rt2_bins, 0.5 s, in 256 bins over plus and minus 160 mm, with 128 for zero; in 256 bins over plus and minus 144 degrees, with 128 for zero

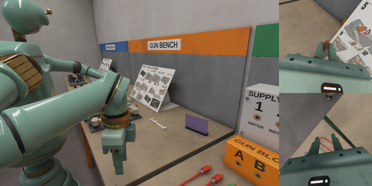R 271 -449 982, 0 0 -100, 56 83 0, 39. L 646 389 928, 65 51 -56, 61 -79 -2, 17. Base. Camera 167 -782 1287, 44 84 -30, 88 -48 -6

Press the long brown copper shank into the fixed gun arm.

0 128 128 128 128 128 128 165 98 42 150 123 149 123 255 128 128 128
